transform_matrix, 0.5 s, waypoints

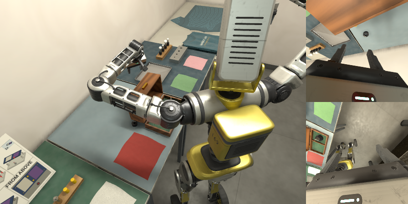R 350 -306 468, 0 0 -100, -1 -100 0, 110. L 524 284 253, 42 7 -91, -17 99 0, 64. Base. Camera -366 358 910, 67 -12 -73, -25 -97 -6
right matrix: 1.000 -0.007 -0.001 0.350 -0.007 -1.000 -0.001 -0.306 -0.001 0.001 -1.000 0.468; gripper: 0.110
left matrix: -0.893 -0.166 0.417 0.524 -0.152 0.986 0.068 0.284 -0.423 -0.002 -0.906 0.253; gripper: 0.064
base: 0.000 0.000 0.000

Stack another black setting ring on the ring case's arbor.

right matrix: 1.000 -0.007 -0.001 0.351 -0.007 -1.000 -0.002 -0.306 -0.001 0.002 -1.000 0.468
left matrix: -0.892 -0.169 0.420 0.593 -0.153 0.986 0.072 0.349 -0.426 0.000 -0.905 0.213
base: 0.000 0.000 0.001
